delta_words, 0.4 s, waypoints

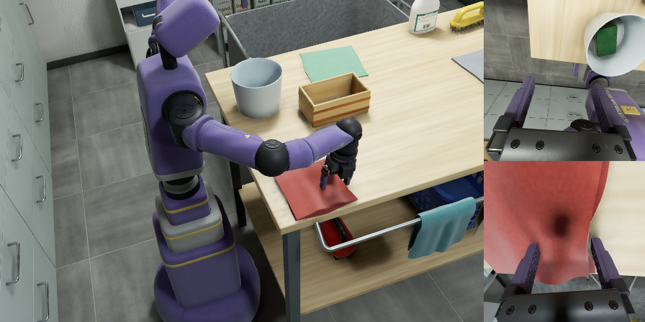R 168 955 863, -14 99 -5, 94 15 31, 61. L -63 669 1386, 0 100 0, 31 0 -95, 68. Camera 979, -6 70 71, 100 9 0

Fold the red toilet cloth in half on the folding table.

R right 3 up 15 away 1 tipaway 0 close 41 L right 1
